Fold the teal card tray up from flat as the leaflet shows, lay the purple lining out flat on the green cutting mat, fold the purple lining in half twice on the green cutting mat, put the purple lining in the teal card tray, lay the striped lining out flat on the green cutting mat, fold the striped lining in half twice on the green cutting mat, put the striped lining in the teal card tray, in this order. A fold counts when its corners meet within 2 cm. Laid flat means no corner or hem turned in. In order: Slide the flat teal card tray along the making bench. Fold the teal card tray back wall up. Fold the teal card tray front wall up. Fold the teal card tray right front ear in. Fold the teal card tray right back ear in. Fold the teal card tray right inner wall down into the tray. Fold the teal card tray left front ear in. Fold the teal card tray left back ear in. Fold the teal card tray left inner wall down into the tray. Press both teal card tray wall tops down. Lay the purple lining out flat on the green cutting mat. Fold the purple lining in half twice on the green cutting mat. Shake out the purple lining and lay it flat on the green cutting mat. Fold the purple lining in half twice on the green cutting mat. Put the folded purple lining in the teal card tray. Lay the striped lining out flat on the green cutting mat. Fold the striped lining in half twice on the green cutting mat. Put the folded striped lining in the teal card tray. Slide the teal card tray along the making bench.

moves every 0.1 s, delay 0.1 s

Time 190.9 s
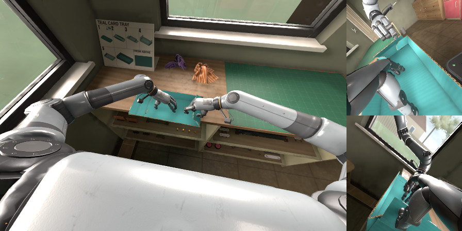C560 R527639331467594507408467520028t517516608i527577609m506544575r487540567e619570265 L488653350504600500401504513096t517510621i529394623m506393625r482393621e403583298 E510560

R497513503498500489500
R497513503497500489500
R498512503497500491500t499497501
R499509502499500495500
R500508502
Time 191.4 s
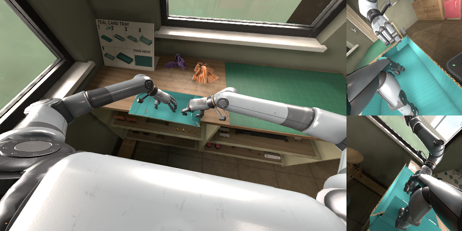C560 R526643331485599503403485520028t517516608i527577609m506544575r487540567e616567271 L488653350504600500401504513096t517510621i529394623m506392625r482393621e403583298 E510560

Lm500512503
R501507502499500500500t500497501 Lm500512502
hold
Rt500496501
hold
